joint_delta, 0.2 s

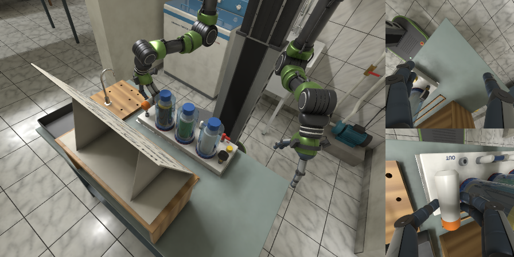R joints 8 -5 101 -17 -93 -102, 423 -249 115, -2 39 -92, -3 92 39, 34, tips 0 -26 145, 12 25 146, -12 25 147. L joints 24 -13 122 -10 -71 -164, 400 382 208, 0 0 -100, 77 64 0, 126, tips 0 75 145, 12 -73 147, -12 -73 147. Torso joints 786. Base. Camera 907 275 750, -57 -32 -76, -60 79 12

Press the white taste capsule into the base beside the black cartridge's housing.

R499501499501500502485t500512497i500491498m500490498 Lt500500500i500500500m500500500 B500500500
